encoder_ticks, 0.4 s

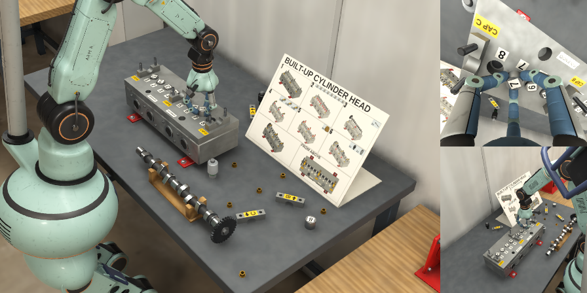R joints 5 12 118 1 42 -95, 395 -32 965, 1 0 -100, 0 100 0, 24, tips 0 -18 146, 18 11 146, -18 10 146. Torso joints 265. Base. Camera -476 -1208 1988, 49 61 -62, 79 -62 1
2099,2179,3391,2060,2522,965,24,0,-18,146,18,11,146,-18,10,146,265,0,0,2048

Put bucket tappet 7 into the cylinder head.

2099,2179,3391,2060,2522,965,31,0,-23,146,22,13,146,-21,12,146,265,0,0,2048
